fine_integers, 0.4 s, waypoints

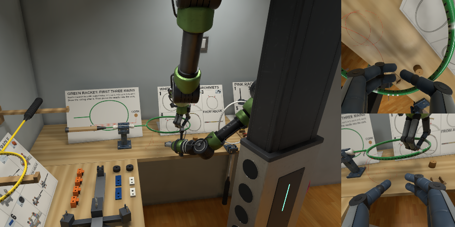R 406 79 883, 89 -24 -39, -28 -96 -5, 29, tips 0 -24 145, 12 22 146, -12 22 146. L 526 -36 889, -1 4 -100, 37 -93 -4, 6, tips 0 12 130, 12 -11 131, -12 -10 131. Base. Camera -555 660 1561, 79 -45 -42, -49 -87 3
40626,7887,88255,24935,-4011,16614,2868,0,-2351,14545,1151,2226,14635,-1151,2227,14636,52615,-3621,88881,-30478,-5818,105,553,0,1197,12974,1152,-1084,13103,-1151,-1048,13109,0,0,0

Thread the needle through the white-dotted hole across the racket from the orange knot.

40642,7894,88248,24934,-4009,16611,2869,0,-2363,14568,1151,2206,14671,-1151,2206,14671,50453,-4520,89105,-30485,-5821,113,606,0,1190,12979,1152,-1022,13061,-1151,-1036,13115,-7,0,1
